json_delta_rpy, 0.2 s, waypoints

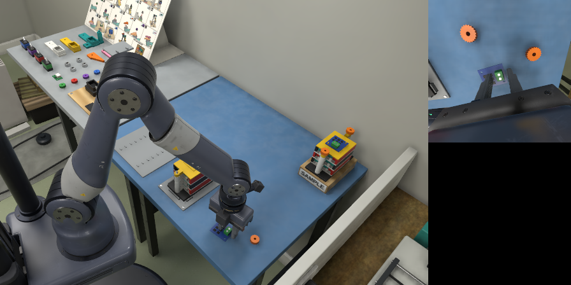R 404 -175 12, 0 0 -100, 38 -93 0, 33. Base. Camera 72 -612 878, 38 61 -70, 87 -49 4

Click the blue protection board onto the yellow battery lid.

{"arm": {"position": {"x": 0.7, "y": -0.1, "z": -0.8}, "rotation": {"roll": -0.1, "pitch": -0.1, "yaw": 0.0}}, "base": {"forward": 0.1, "left": -0.2, "turn_left": 0.0}}
